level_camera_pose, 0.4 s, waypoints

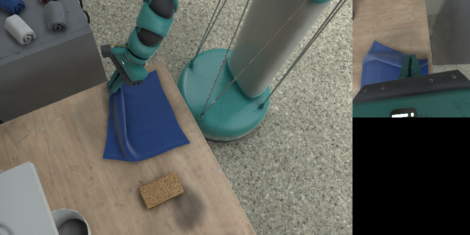R -134 857 402, -51 80 -33, -54 0 84, 5. Camera 938, 5 94 34, 100 -6 0
R466714350449580467446500584005

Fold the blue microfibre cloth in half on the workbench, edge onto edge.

R479717358447575459439501579001
